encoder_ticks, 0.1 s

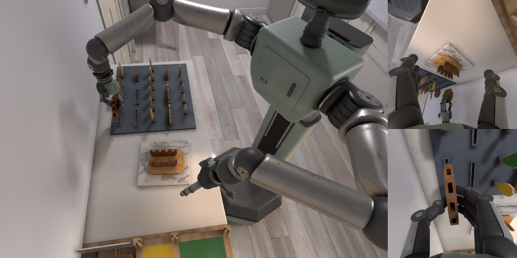R joints 108 41 -128 62 -74 25 -44, 620 -436 142, -3 2 -100, -90 43 3, 10, tips 0 -15 145, 23 12 147, 0 13 146, -23 13 147. L joints 104 45 -105 117 -56 8 -2, 503 84 184, 10 -41 -91, 97 24 0, 126, tips 0 76 145, 23 -74 147, 0 -74 147, -23 -74 147. Torso joints 730. Base. Camera 725 344 954, -34 -48 -81, -84 53 4
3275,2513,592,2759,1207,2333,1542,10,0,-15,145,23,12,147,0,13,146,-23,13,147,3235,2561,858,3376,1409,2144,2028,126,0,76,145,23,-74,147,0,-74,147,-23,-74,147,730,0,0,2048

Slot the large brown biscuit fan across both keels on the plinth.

3284,2486,615,2776,1186,2331,1580,0,0,0,139,23,3,144,0,7,144,-23,4,144,3235,2561,858,3376,1409,2144,2028,126,0,76,145,23,-74,147,0,-74,147,-23,-74,147,730,0,0,2048
